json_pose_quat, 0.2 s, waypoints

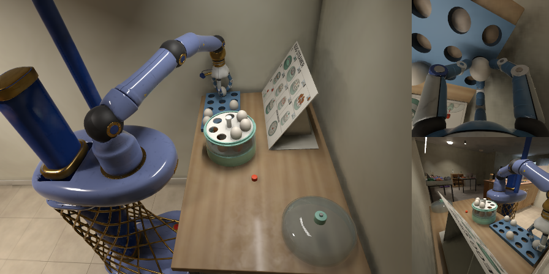R 334 591 52, 0 5 -100, 8 100 5, 37, tips 0 -27 147, 23 13 147, -23 13 147. Base. Camera 518 -543 780, -20 72 -67, 98 15 -13
{"arm": {"position": [0.334, 0.591, 0.052], "rotation": [0.001, -0.038, -0.999, -0.025], "gripper": 0.037, "thumb": [0.000, -0.027, 0.147], "index": [0.023, 0.013, 0.147], "middle": [-0.023, 0.013, 0.147]}, "base": [0.000, 0.000, 0.000]}

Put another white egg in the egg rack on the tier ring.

{"arm": {"position": [0.333, 0.591, 0.073], "gripper": 0.023, "thumb": [0.000, -0.020, 0.144], "index": [0.015, 0.009, 0.143], "middle": [-0.015, 0.009, 0.143]}}
